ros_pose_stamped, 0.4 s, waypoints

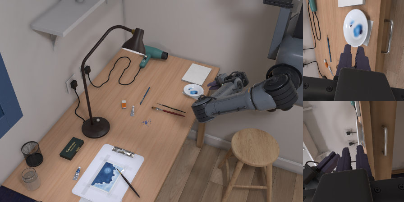R 262 -230 784, 100 0 0, 0 0 -100, 14. L 381 -155 863, 74 -23 -64, -61 19 -77, 12. Base. Camera 71 1325 2139, 30 -66 -68, -91 -41 -1
right_pose: {position: {x: 0.2617, y: -0.2301, z: 0.7837}, orientation: {x: -0.500, y: 0.501, z: -0.499, w: 0.500}}
right_gripper: {position: 0.0135}
left_pose: {position: {x: 0.3807, y: -0.1545, z: 0.8629}, orientation: {x: -0.535, y: 0.729, z: -0.343, w: 0.252}}
left_gripper: {position: 0.0116}
base: {forward: 0.0000, left: 0.0000, turn_left: 0.000}

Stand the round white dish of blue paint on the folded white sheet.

finished: true
